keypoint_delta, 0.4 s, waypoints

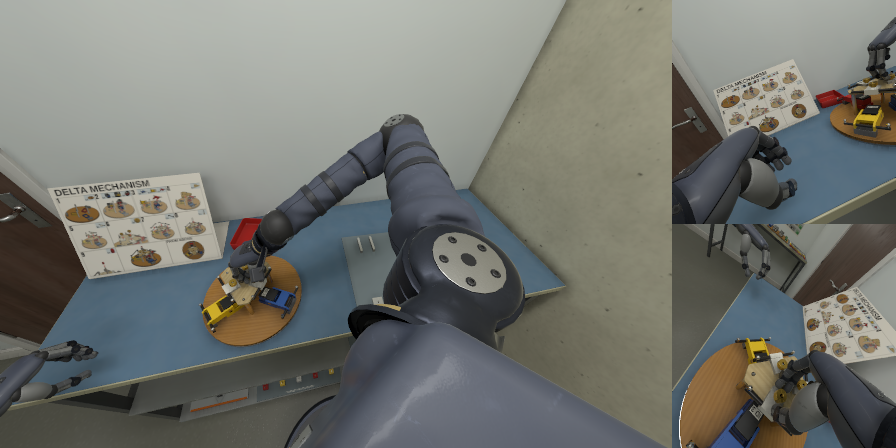R -223 537 319, 1 100 0, -100 1 10, 21, tips 14 28 124, 24 64 125, 7 65 125, -10 41 61, -22 40 55. L -545 562 120, 27 88 38, 19 34 -92, 20, tips 15 -30 124, 21 -64 126, 4 -64 125, -12 -65 122, -27 -67 110. Base. Head -55 46. Camera 663, 0 72 70, 100 0 0

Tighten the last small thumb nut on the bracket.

R499499502493500516506499483t500500500m500500499r500499506l501500505 L500500500498499504500502496t500500500i500500500m500500500r500499500l500499500 B500500500
